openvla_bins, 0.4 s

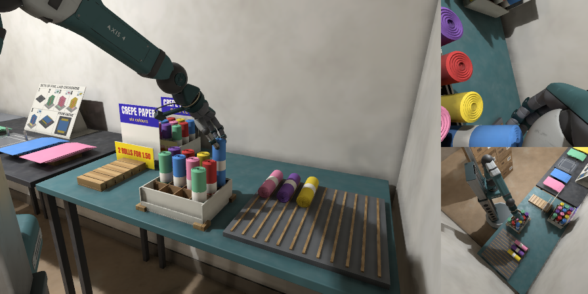R -7 -13 819, 47 87 14, 23 -28 93, 33, tips 15 23 124, 21 71 125, 4 70 125. Base. Camera 432, 0 -95 -32

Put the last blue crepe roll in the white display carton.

128 136 131 128 128 128 48 128 128 128 128 128 128 128 128 128 128 128 128
